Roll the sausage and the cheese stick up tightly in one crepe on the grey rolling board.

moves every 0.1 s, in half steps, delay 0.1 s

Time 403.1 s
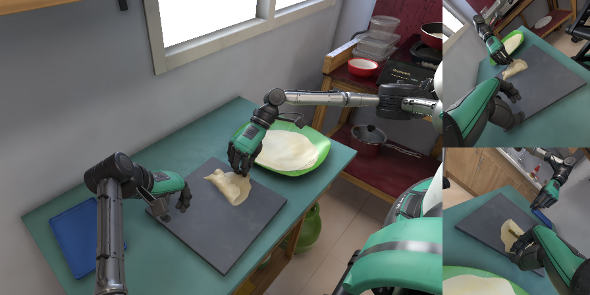C540 R519643394489599488434484427000t515539624i521553626m504554625r487548622l472551610e621598416 L475632350500600499435500424025t515474624i523433625m507433625r490460566l479461559e484591256

Rt501500500
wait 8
Ri500499500
hold
hold
R500500500
R500502500t500502499i500498499
Rt500507498i500496498m500498499
hold
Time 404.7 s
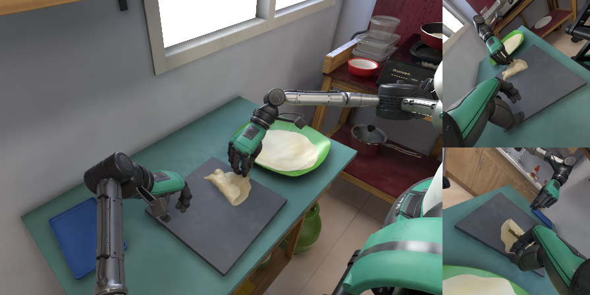C540 R519643394489599488434484427000t515538624i521553626m504554625r487548622l473550610e621598416 L475632350500600499435500424025t515474624i523433625m507433625r490460566l479461559e484591256

hold
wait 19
R500498500501500499500
R499496499503502497500
R497492497504502496500
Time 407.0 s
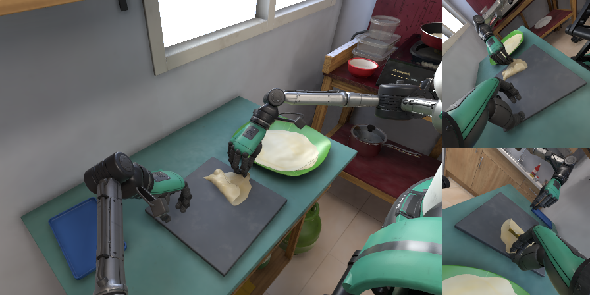C540 R519643394490599489434485427000t514541624i522553625m504553625r487548622l473550610e621598416 L475632350500600499435500424025t515474624i523433625m507433625r490460566l479461559e484591256

R496488496506502495500
R496486496509502492500
R493482493509502492500
R492482491509502492500
